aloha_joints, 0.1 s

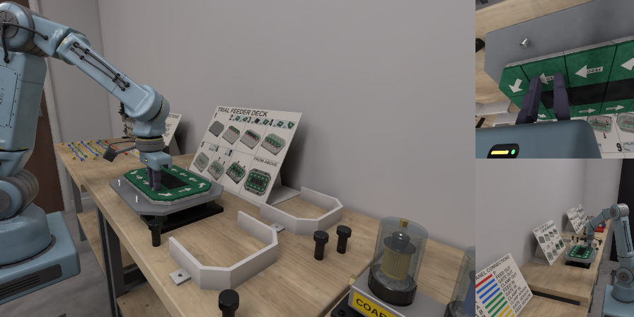R joints 20 11 -25 117 -11 62 -64, 349 -263 88, 0 0 -100, 3 100 0, 20. Torso joints 381. Base. Camera 115 -850 315, 64 72 -26, 75 -66 2
[0.355, 0.195, -0.437, 2.038, -0.194, 1.088, -1.109, 0.28, 0.381, 0.000, 0.000, 0.000]

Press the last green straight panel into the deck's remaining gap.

[0.354, 0.185, -0.437, 2.021, -0.215, 1.127, -1.113, 0.28, 0.380, 0.000, 0.000, 0.000]
